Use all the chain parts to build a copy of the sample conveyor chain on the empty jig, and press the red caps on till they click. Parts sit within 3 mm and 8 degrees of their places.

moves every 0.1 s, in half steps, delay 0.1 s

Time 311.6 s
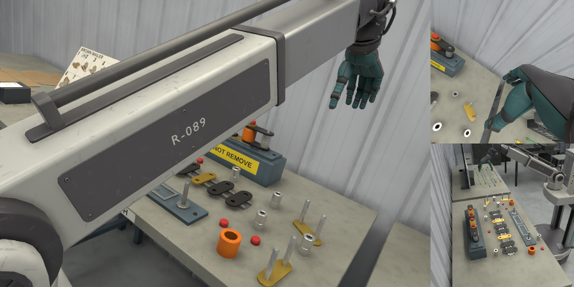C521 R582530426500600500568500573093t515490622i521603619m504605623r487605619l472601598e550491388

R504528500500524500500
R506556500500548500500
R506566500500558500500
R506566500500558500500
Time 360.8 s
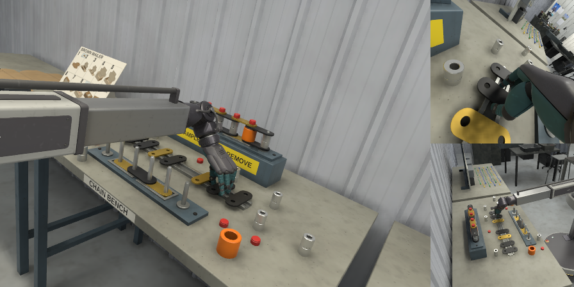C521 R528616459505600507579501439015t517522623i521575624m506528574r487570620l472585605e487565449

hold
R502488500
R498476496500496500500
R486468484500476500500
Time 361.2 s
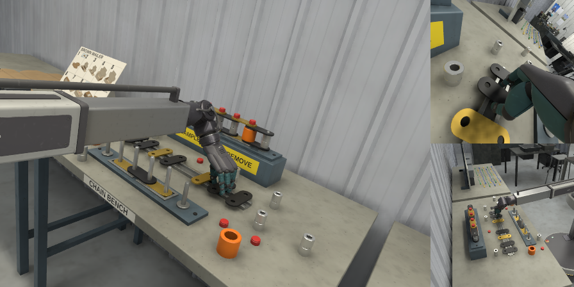C521 R528614459505600507580501440015t517523623i521576624m506528574r487571620l472585605e487563448

R472464472500456500500
R464464466500446500500
R464468464500444500500
R464470466502444500500
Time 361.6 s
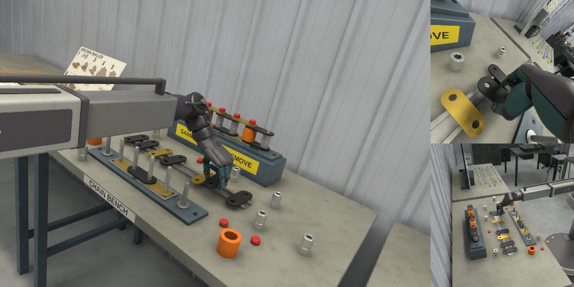C521 R520607452502600508596500473015t517523623i521576624m506528574r487571620l472585605e478557432

R464468466502444500500
R464468464500444500500
R466470464500444500500
R466468466502444500500
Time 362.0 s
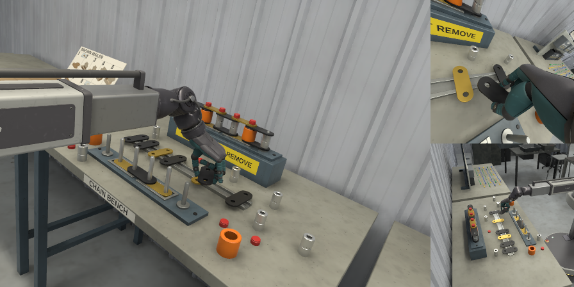C521 R512600445499600508599500515015t517523623i521576624m506528574r487571620l472585605e471551413

R466468466502446500500
R464470466500446502500
R464470466500444502500
R464472466500444502500
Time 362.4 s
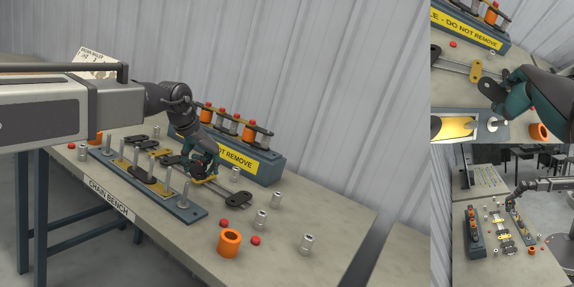C521 R504594438496600507584500554015t517523623i521577624m506528574r487571620l472585605e468546397

R466476466500444502500
R468492470502444502500
R474510476502448502500
R486512486500468502500
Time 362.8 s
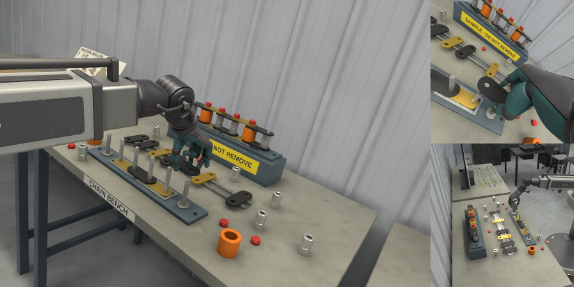C521 R496592431494600505555499583015t517523623i521577624m506528574r487571620l472585605e470545386

hold
R502500500
R502500500500500502500
hold
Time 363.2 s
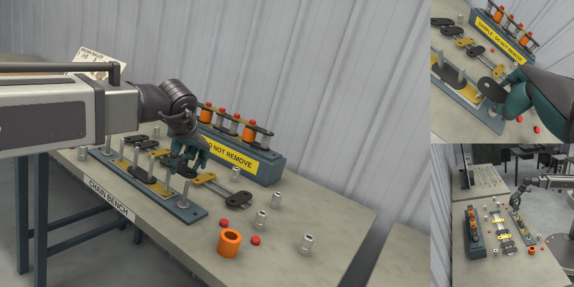C521 R496592431493600505551500586015t517523623i521577624m506528574r487571620l472585605e470545385

hold
R502498500
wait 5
R500500500
R500502500
hold
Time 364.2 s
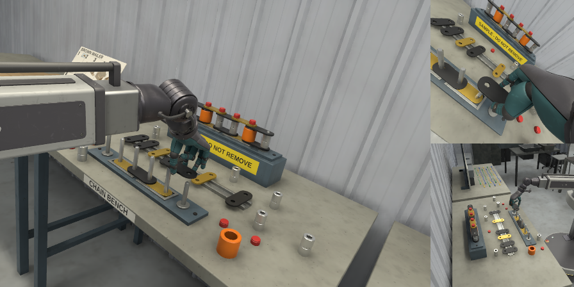C521 R496593430492600505551500586015t517523623i521577624m506528574r487571620l472585605e470546385

hold
R502498500
hold
R504502500
R504508500502498500500
R504510500
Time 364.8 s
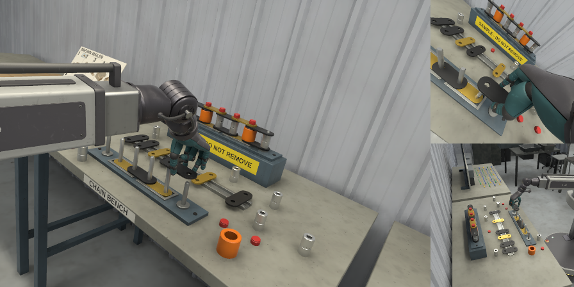C521 R496594431492600505551499586015t517523623i521577624m506528574r487571620l472585605e471546385

R502510498
R502508500
R502508500
R500510500
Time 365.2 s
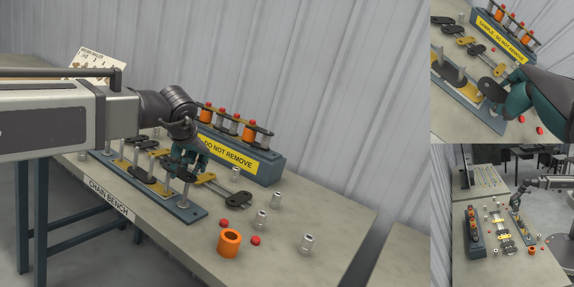C521 R496596430492600506550499586015t517523623i521577624m506528574r487571620l472585605e471548385

R500512500
R502512500
R502514500
R502522500
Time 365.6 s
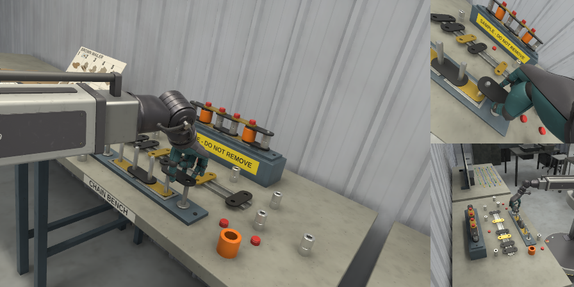C521 R496599430492600506550499586015t517523623i521577624m506528574r487571620l472585605e471551385

R502532500
R502544500
R500548500
R500548500
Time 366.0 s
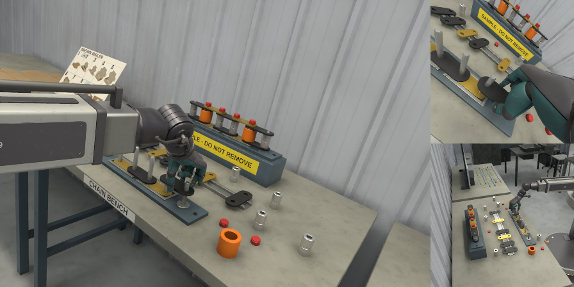C521 R496608430492600506550499586015t517523623i521577624m506528574r487571620l472585605e471558385

R502540500
R502524500
R502512500
hold
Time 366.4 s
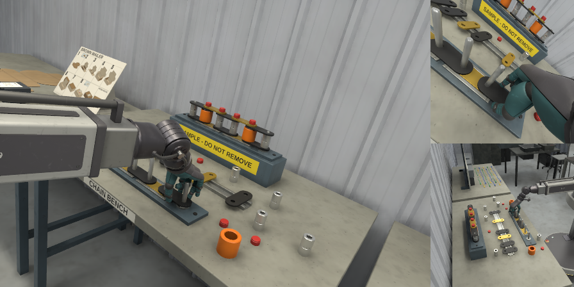C521 R496614431492600506550499586015t517523623i521577624m506528574r487571620l472585605e471563385

hold
hold
Rt499493500i500502500r500508500
Rt499485500i500503500r500515500
Rt499481500i500504500r501515500
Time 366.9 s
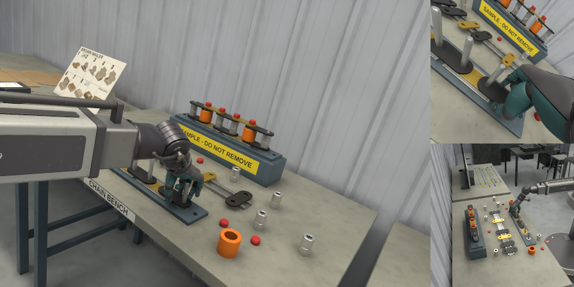C521 R496614430492600506550499586017t517521623i521578624m506528574r487573620l472585605e471563385

Ri500503500r500513499
R500502500t500496500i500501500r500501500
Rt500504500i500499500r499496500
Rt500506500r500494500
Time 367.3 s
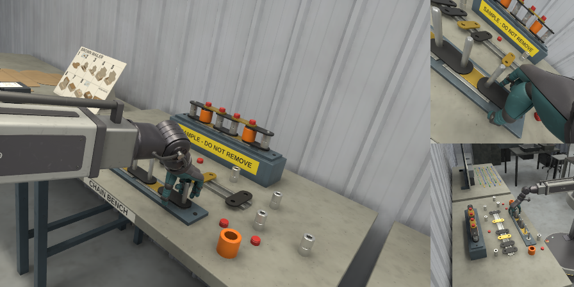C521 R496614430492600506550499586034t516506623i521581624m506528574r487586620l472585605e471563385

R502500500i500498500
Rt500502500
hold
Ri501498500
hold
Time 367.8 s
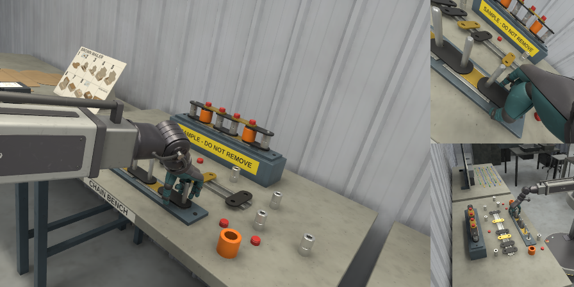C521 R496614430492600506550499586028t516511623i521579624m506528574r487582620l472585605e471563385

R502496500500504500500
R502470500500524500500
R502440500500544500500i499499500
R508426502500554500500i499501500
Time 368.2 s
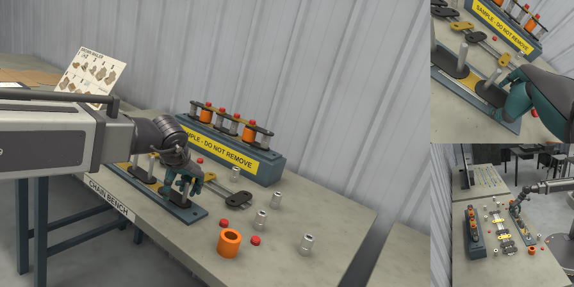C521 R496607430493600507564499576027t516511623i521578624m506528574r487582620l472585605e467558386

R518430506498558500500i499503500
R538448516498558500500t499500499
R556466524498558500500
R568490526498558500500i501504499
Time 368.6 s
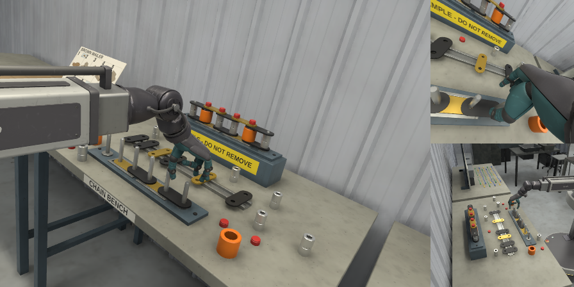C521 R503596433496600509590500543028t515511622i520581624m506528574r487581620l472585605e466548395

R572508528498558498500r500500499
R572518528500558498500i500502500
R570522528500558500500i500498500
R570524528498558500500
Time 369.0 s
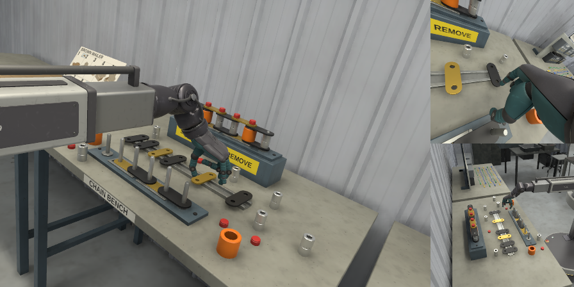C521 R518598439500600509600500501030t515511622i521583623m506528574r487581619l472585605e475550411

R570522528498558498500
R572522528498558498500
R572522528500558500500
R568522526500556500500
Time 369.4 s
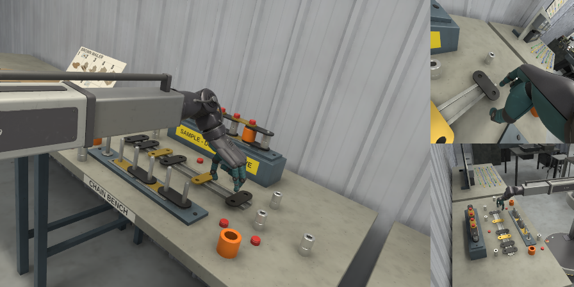C521 R534603445503600508591500458029t515511622i521581623m506528574r487581619l472585605e489554429

R560520522498550500500
R536512514498530500500
hold
hold
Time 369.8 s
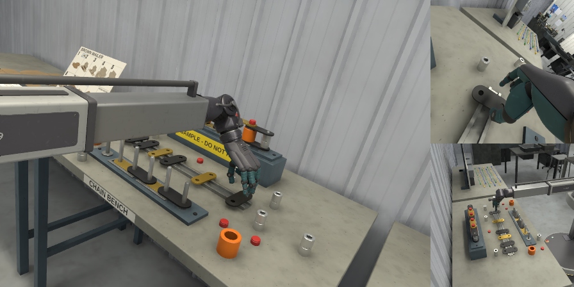C521 R542606448505600506578500438029t515511622i521581623m506528574r487581619l472585605e499556440

hold
R502500500
hold
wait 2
R502524500
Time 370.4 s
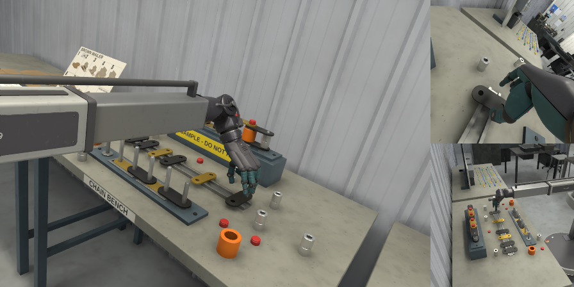C521 R542606448505600506579500438029t515511622i521581623m506528574r487581619l472585605e499556440

R502548500
R502550500
R502538500
R502520500
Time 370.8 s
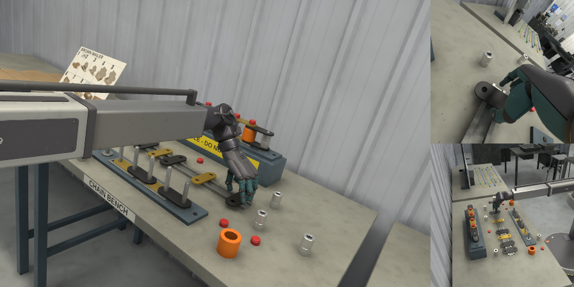C521 R542613448505600506579500438029t515511622i521581623m506528574r487581619l472585605e499563440

hold
hold
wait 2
Rt500507500i500493500r500493500
Rt500516500i500489500r500487500
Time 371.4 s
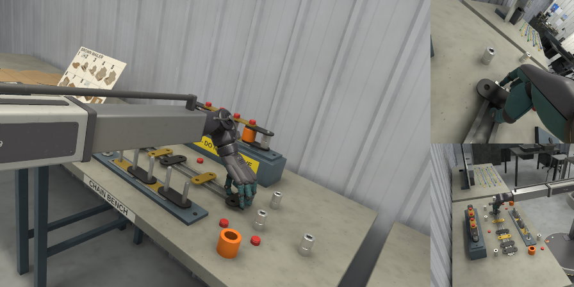C521 R542616448505600506579500438027t515512622i521580623m506528574r487580619l472585605e499565440

Ri500489500
Ri500490500
Rt500515498i500490500r501490500
Rt501523496i500488499r501487499
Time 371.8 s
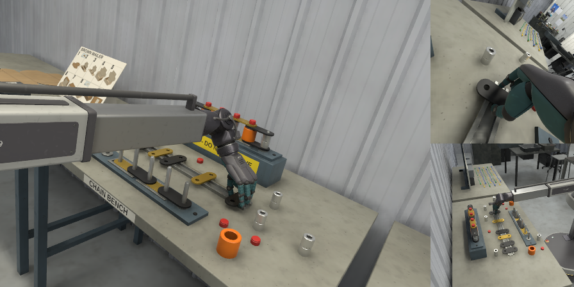C521 R542616448505600506579500438017t515519623i521573624m506528574r487572620l472585605e499565440

Rt501527494i500485498r501486498
Rt500527494r501483496
Rt499527493r501483495
Rt498527493r502484495
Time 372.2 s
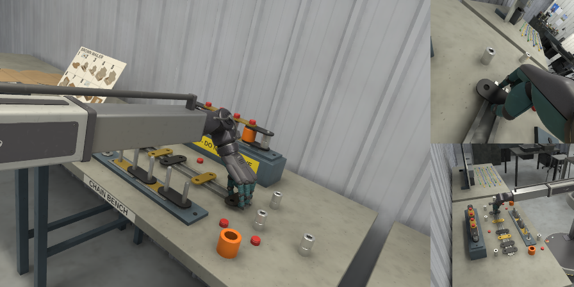C521 R542616448505600507579500438017t515519624i522573624m506528574r487570621l472585605e499565440

hold
hold
R502490500
R500476500500498500500
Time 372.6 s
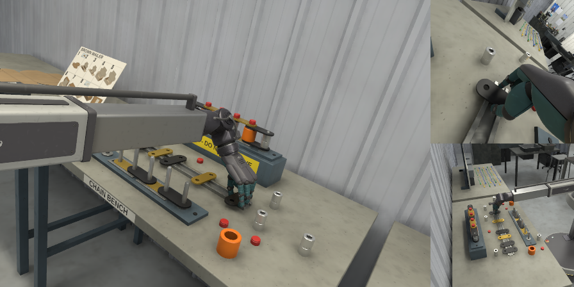C521 R542615448505600507579500438017t515518624i522572624m506528574r488569620l472585605e499564440

R486458504500486500500
R468444508500474500500
R440448514500464498500
R414462522500458500500
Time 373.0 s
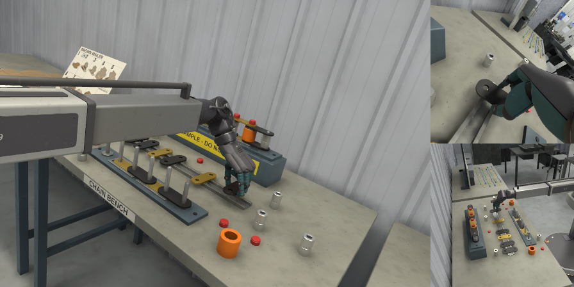C521 R535605450504600507588500453017t515518624i522572624m506528574r488569620l472585605e491556437

R398472526500454500500
R392476526502452500500
R394476526502452500500
R394476528500452502500
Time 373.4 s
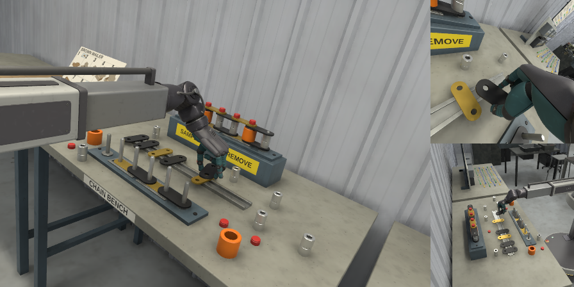C521 R512600456502600508599499486017t515518624i522572624m506528574r488569620l472585605e469551431

R392478528500450502500
R392478528500452502500
R392478528500452502500
R394478528502452502500
